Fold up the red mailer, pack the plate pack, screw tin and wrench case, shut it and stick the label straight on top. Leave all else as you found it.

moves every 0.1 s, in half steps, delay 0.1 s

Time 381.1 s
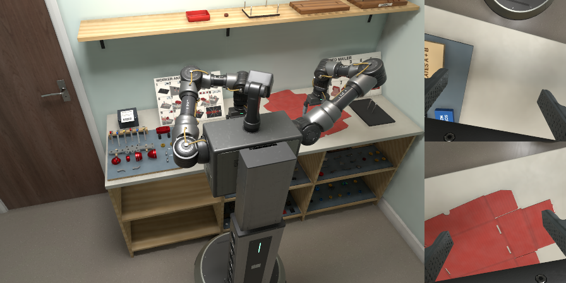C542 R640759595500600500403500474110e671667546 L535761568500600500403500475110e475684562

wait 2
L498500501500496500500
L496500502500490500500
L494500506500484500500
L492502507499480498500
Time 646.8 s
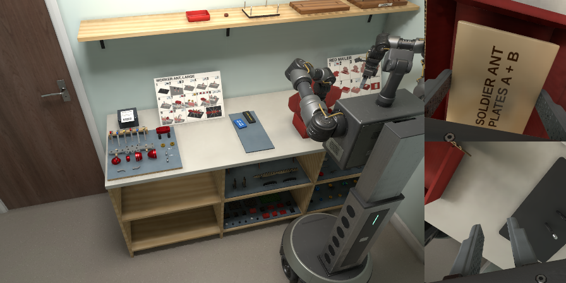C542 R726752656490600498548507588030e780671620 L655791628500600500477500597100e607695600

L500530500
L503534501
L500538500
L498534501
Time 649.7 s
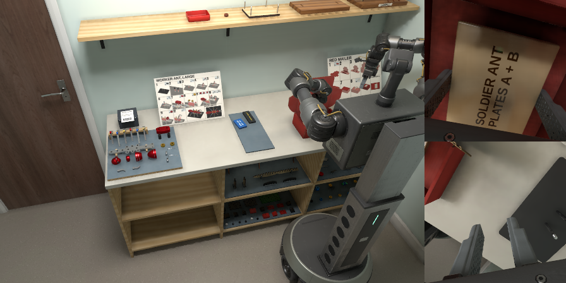C542 R726752656490600498548507588030e780671620 L655809629500600500477500597100e610709601

hold
L500498500500500500500
hold
hold
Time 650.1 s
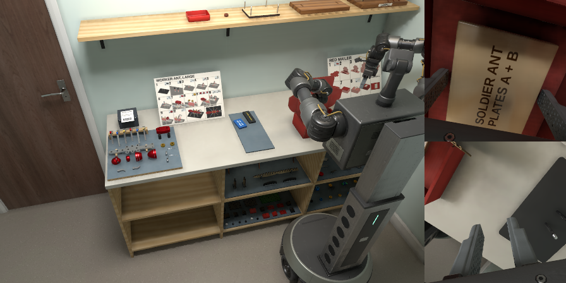C542 R726752656490600498548507588030e780671620 L655809629499600500478500597110e610708601

hold
L500488500
L501472497
L500448496
L494434494
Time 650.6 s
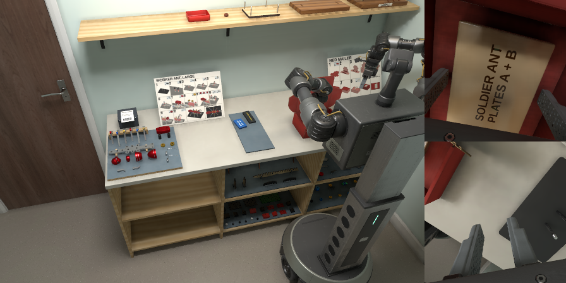C542 R726752657490600498548507588030e780671620 L655806628499600500478500597110e609706601

L480430493
L464434488500498500494
L447440483500496500500
L435450481500496500500e437454480
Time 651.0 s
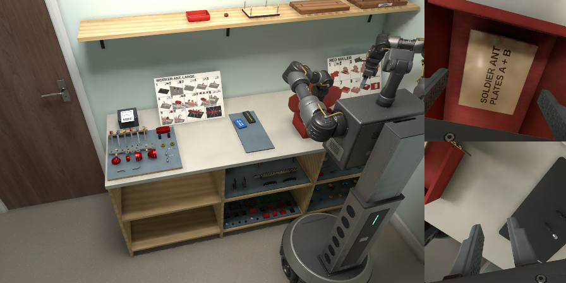C542 R726752656490599498548507588030e780671620 L650791626500600501477499597104e600694599

L421464482500496500500
L412478482498494501500
L407490489497494499500
L405492498500494500500
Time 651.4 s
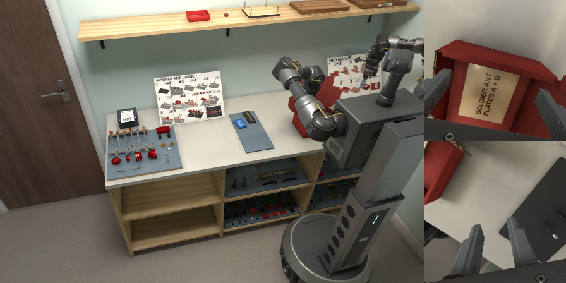C542 R726752656490599498548507588030e780671620 L636784623499600501474499597104e588689595

L403496503500494500500
L403500506498492501500e438494466
L403502506498492501500
L403502506500494500500
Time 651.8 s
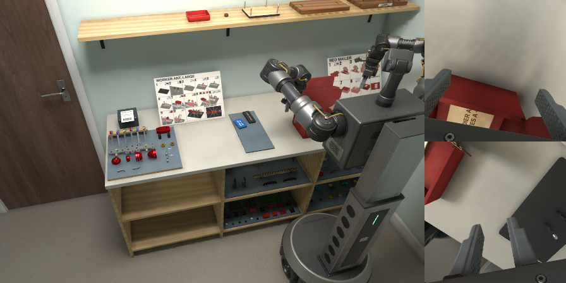C542 R726752656490600498548507588030e780672619 L613784624500600500468500595104e569689587

L404504507500494500500
L402508508500494500500
L405510509501494502500e459502472
L403512510501494502500
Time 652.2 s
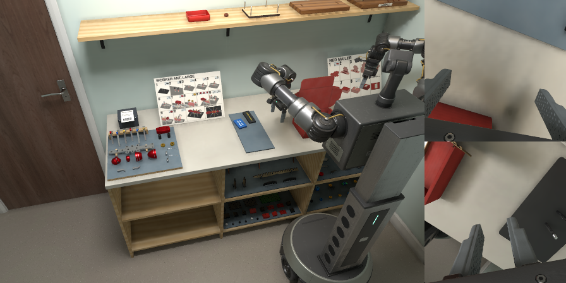C542 R726752656490600498548507588030e780672619 L595784625500600500465500594104e561690581

L401514516500494500500
L401518520500496500500
L402520522501496502500
L409524521501496502500
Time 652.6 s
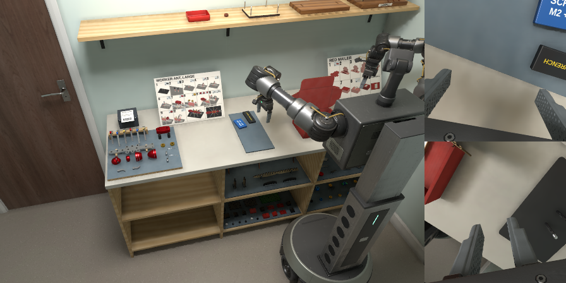C542 R726752656490600498548507588030e780671620 L574787629500600500461500592104e554692577

L412528519501496502500
L416532517500496500500
L423530517e502542508
L430528518501498502500
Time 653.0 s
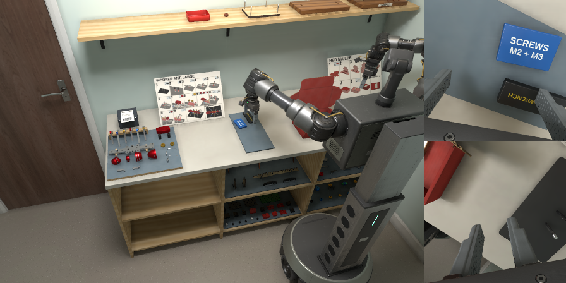C542 R726752656490600498548507588030e780671620 L556793633500600500459500591104e553698576

L450526514501498502500
L474524510
L491516505
hold
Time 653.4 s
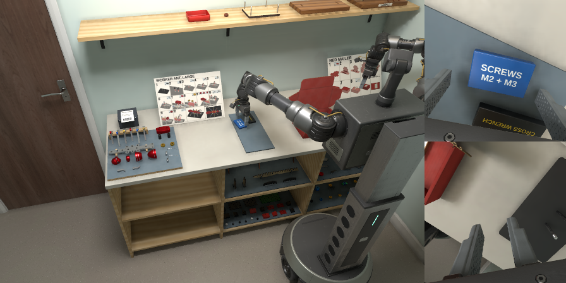C542 R726752656490600498548507588030e780672620 L545799636500600500458500591104e555705579

hold
hold
L498502501
L498506501
L498510501500500500496
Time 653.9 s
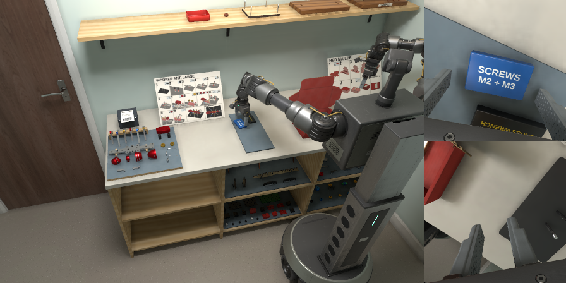C542 R726752656490600498548507588030e780672620 L544800636499600500458500591104e555706579

L498512501
L500512500
L502512499
L502512499
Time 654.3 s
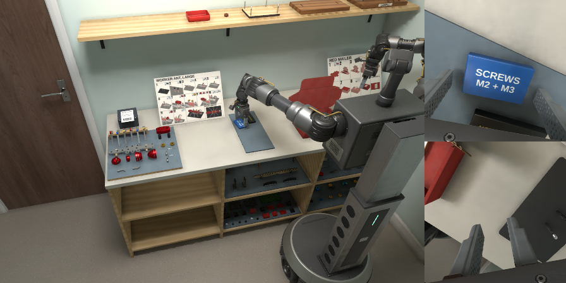C542 R726752656490600498548507588030e780672620 L544802636499600500458500591100e556708580

L500512500
L499512503
L499512503
L501512502
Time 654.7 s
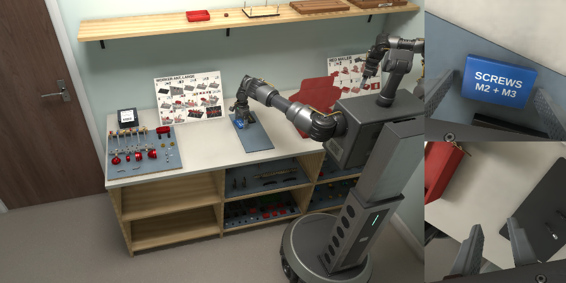C542 R726752656490600498548507588030e780672620 L544805636499600500458500591100e556709580

L502510499
L502510499
L500508500
hold
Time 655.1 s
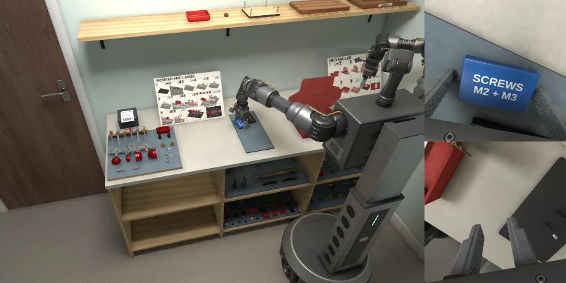C542 R726752656490600498548507588030e780672620 L544807636499600500458500591100e557711581

hold
hold
L499498498500500500468
hold
hold
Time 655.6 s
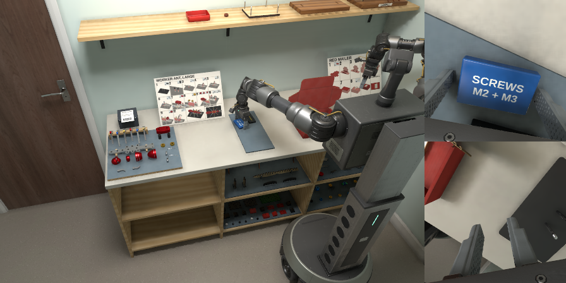C542 R726752656490600498548507588030e780672620 L544808636499600500458500591100e557711581

hold
hold
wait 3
L502488499
L504474495
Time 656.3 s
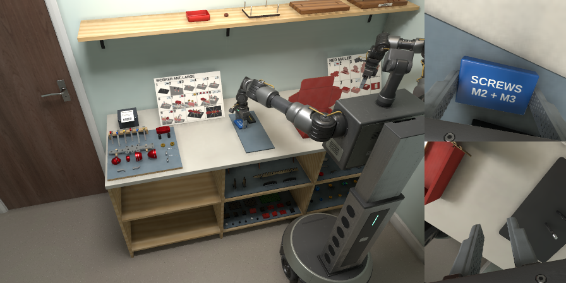C542 R726752656490600498548507588030e780672620 L544808636499600500458500591084e557711581

L512456489
L523446483
L539444476500502500500
L554450470500504500500
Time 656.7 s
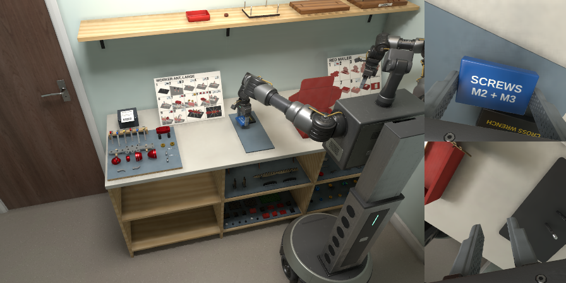C542 R726752656490600498548507588030e780672620 L548798634499600501458499591084e553705578

L565458469499506498500
L571466468499506498500
L579472465499506498500
L584476463
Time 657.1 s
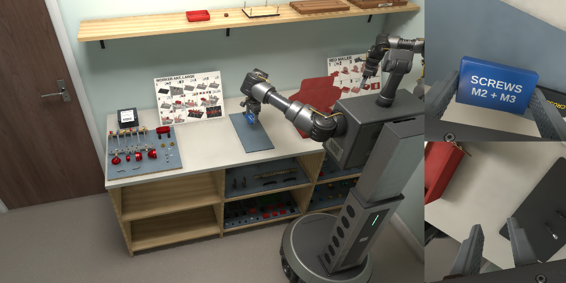C542 R726752656490600498548507588030e780672620 L561790627499600501462499592084e548698572

L586476462499506498500
L585474464499508498500
L587478468499508498500
L588484472498508501500e529476523
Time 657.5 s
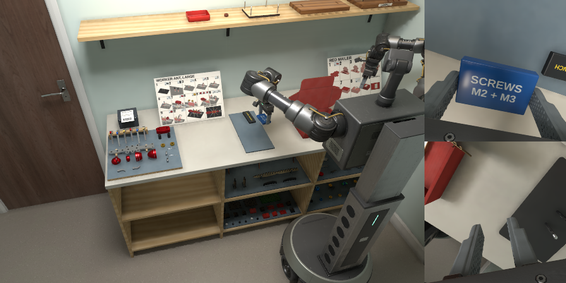C542 R726752656490600498548507588030e780672620 L581784619500600501466499594084e549694572

L592488477498508501500e541468532
L593488483497508499500
L596492488499508498500
L596496493499508498500e555492543
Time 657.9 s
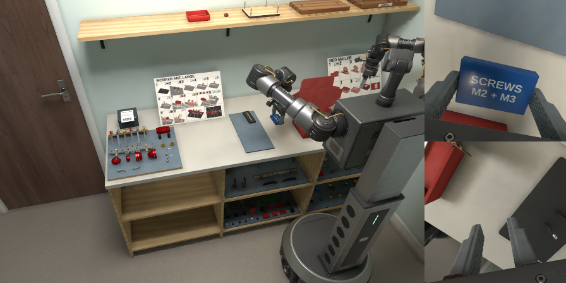C542 R726752656490600498548507588030e780671620 L598782615499600500471500596084e555689577

L598496499500508500500
L597496506500506500500
L599496509500506500500
L597498515
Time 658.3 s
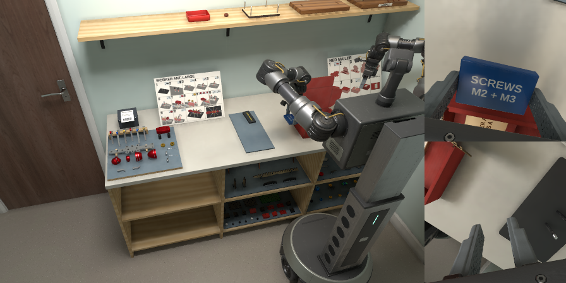C542 R726752656490600498548507588030e780671620 L619782615499600500476500597084e569688586

L596498520
L595498523502502499500e585500533
L591498525
L592498527
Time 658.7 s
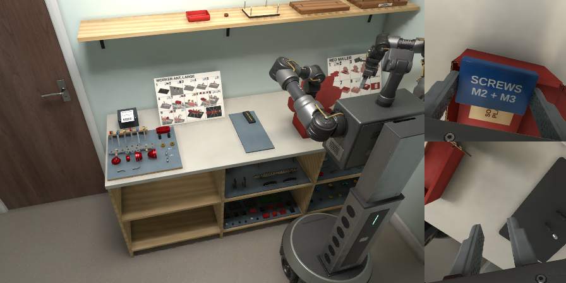C542 R726752656490600498548507588030e780671620 L639782619499600500478499598084e586689594

L591498532
L589504533
L587512534e595512514
L584522532
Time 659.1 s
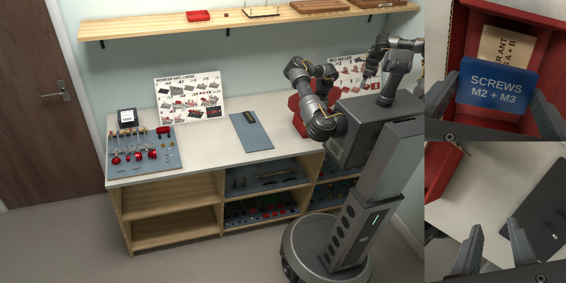C542 R726752656490600498548507588030e780671620 L658782626499600500478500598084e605691599

L575532529
L568542524
L558550523
L550554520
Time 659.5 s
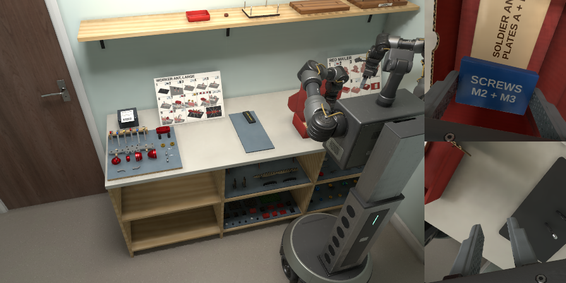C542 R726752656490600498548507588030e780671620 L673789631499600500478500598084e624697600

L537562514
L523564508
L510554501
L500538500
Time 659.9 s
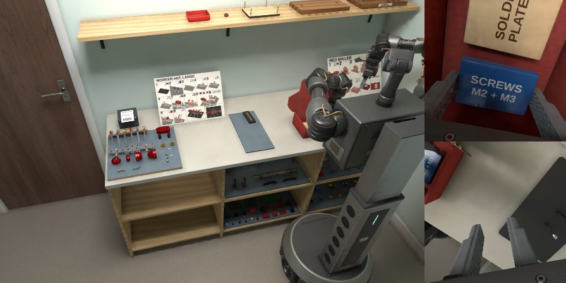C542 R726752656490600498548507588030e780671620 L681803634499600500478499598084e636709599

L499520498
hold
hold
L500500500
L498504501
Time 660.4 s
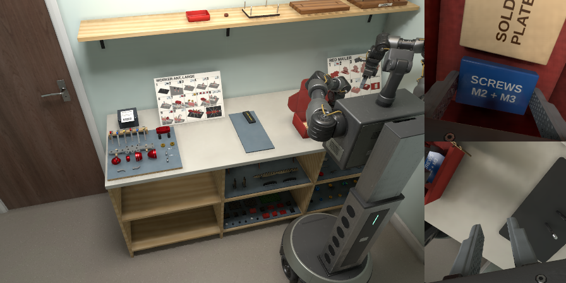C542 R726752656490600498548507588030e780671620 L681806634499600501478499598084e636711599

L497510499
L497512499
L499512498e498520501
L499512498
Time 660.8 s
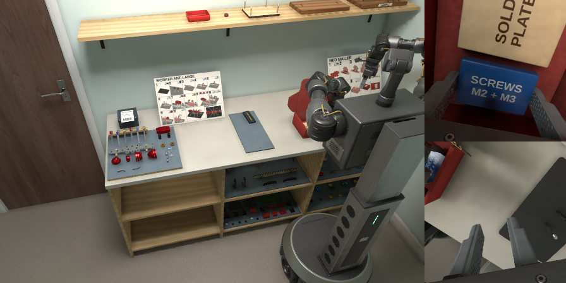C542 R726752656490600498548507588030e780671620 L680808634499600501478499598084e636712599

L499512498
L500500500
hold
hold
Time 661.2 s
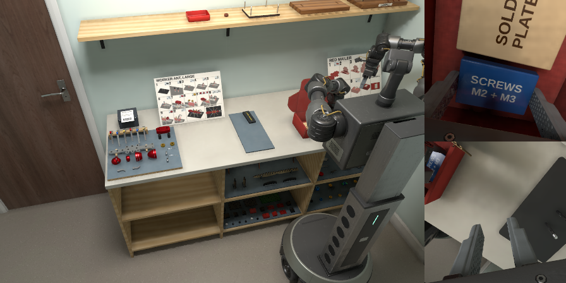C542 R726752656490600498548507588030e780672620 L680809633499600501478499598084e636715599

hold
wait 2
L498500501500500500514
L497500499500500500512
hold
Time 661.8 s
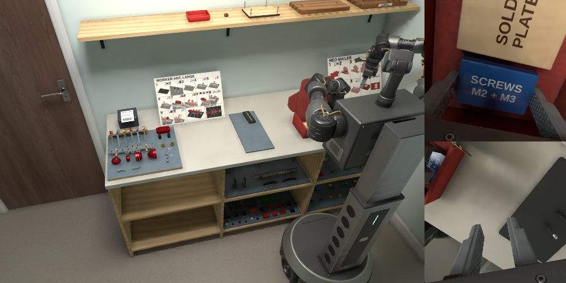C542 R726752656490600498548507588030e780672620 L680809634499600500478499598084e636715599

hold
hold
hold
hold
L500484500
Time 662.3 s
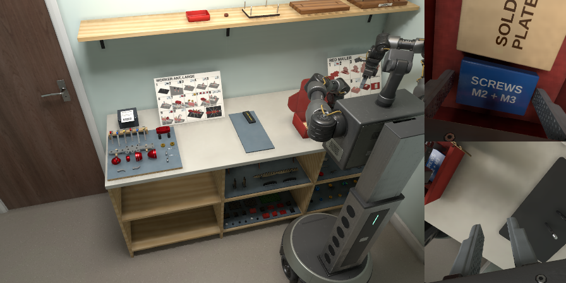C542 R726752656490600498548507588030e780672620 L680809633499600501478499598096e636715599

L500468500
L496448497
L490436494500500500496
L476432490500498500500
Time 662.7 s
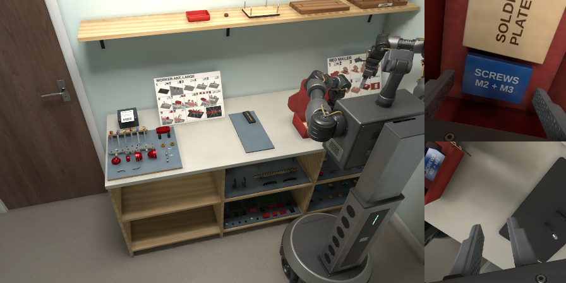C542 R726752656490599498548507588030e780672620 L679799633499600501478499598096e633708600

L463438486
L449444482e437450503
L443452479497498499495e437442498
L431460474497494499500
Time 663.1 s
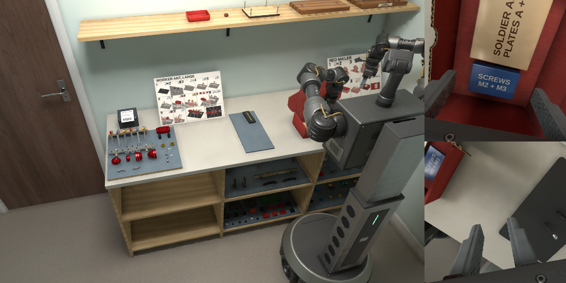C542 R726752656490600498548507588030e780672620 L671788630500600501477499597088e624700601

L421468473500494500500e414462493
L414480472500492500500e415460487
L411488471498488501496
L408488473497484499500
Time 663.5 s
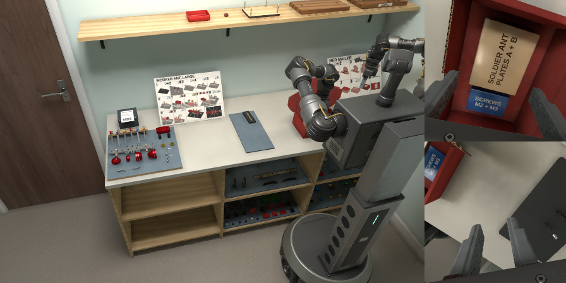C542 R726752656490600498548507588030e780671620 L655783625500600501472499596084e607691599

L405488477497480499500e409486475
L403492478500476500500
L405496477500472500495
L408498478500470500500
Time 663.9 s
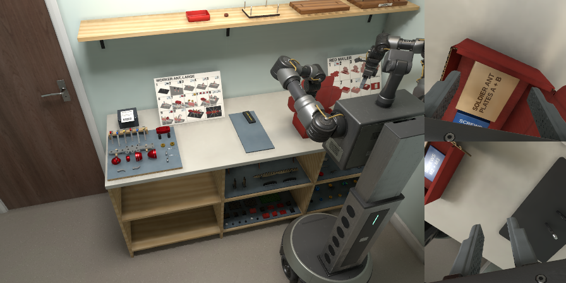C542 R726752656490600498548507588030e780672619 L635781620500600501457499590079e587688594

L409500480498468501500
L410504486500468500500e429500462
L416506494500468500496
L421506502502468499500
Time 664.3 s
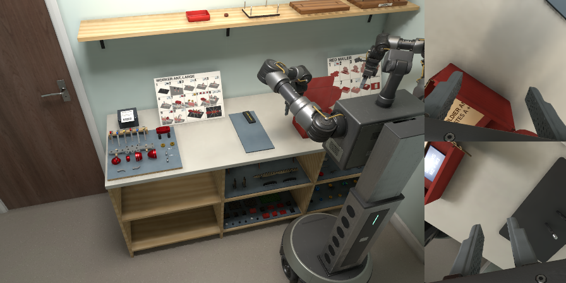C542 R726752656490600498548507588030e780672619 L613781616500600501435499576074e567688585

L425504509502468499500
L433506519504468498500
L441508526504466498500
L446510530504466500500
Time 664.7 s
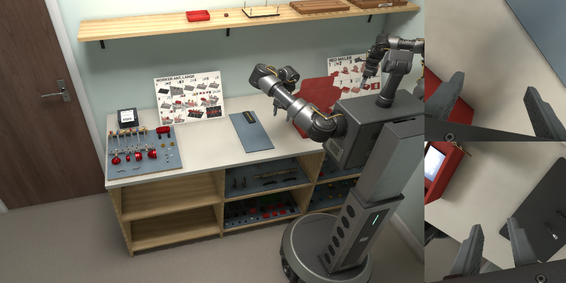C542 R726752656490600498548507588030e780672619 L601782619501600503421499561074e559690580

L446510534506468499495
L447508536506468499500
L445508537505468497500e486508492
L445508537505466497500
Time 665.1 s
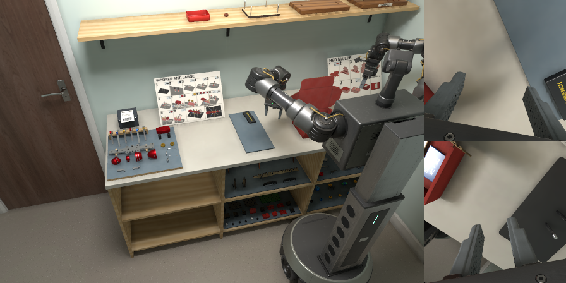C542 R726752656490600498548507588030e780672619 L589784627501600506408499540069e554693577

L446510534506466499495
L449512535506466499500
L451512536506468499500
R500500500 L454514537506468499500
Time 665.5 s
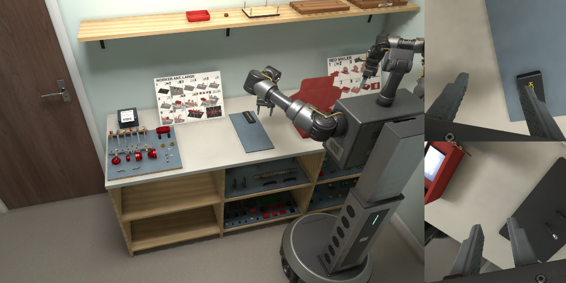C542 R726752656490600498548507588030e780671620 L578787634501599510401499516064e552696576

L454516537509468500500
L457520538509468500500
L458522539507468501500
L460528540507468501500
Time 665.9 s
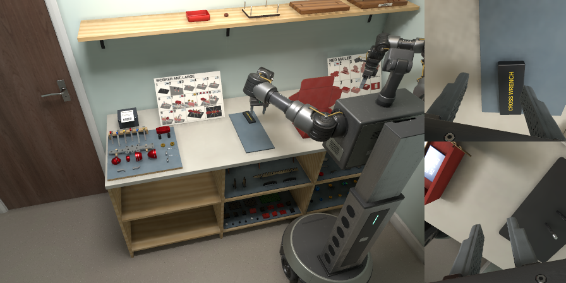C542 R726752656490600498548507588030e780671620 L569790642499599515400500493064e552700576

L466532537508470502500
L468534534506474503500
L473530531505480502500
L483530523503488501500
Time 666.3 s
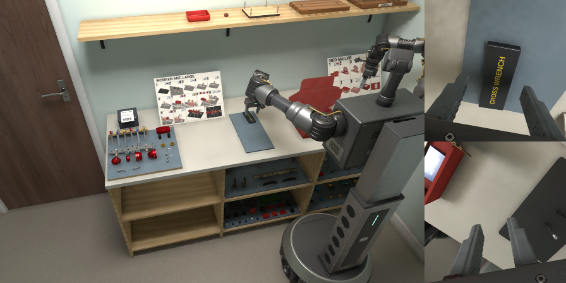C542 R726752656490600498548507588030e780671620 L561797650494598519404499473064e555707580

L490526515
L497516506
hold
hold
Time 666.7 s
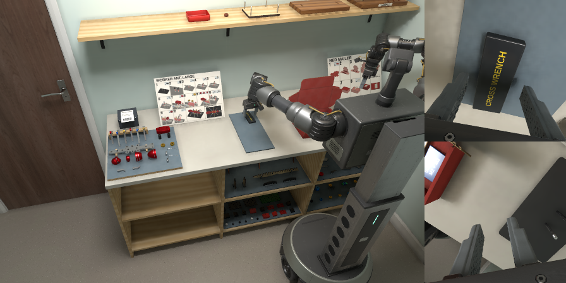C542 R726752657490600498548507588030e780671620 L560801652493598519405500469064e559711582

hold
L498500501
L498504501
L498508501
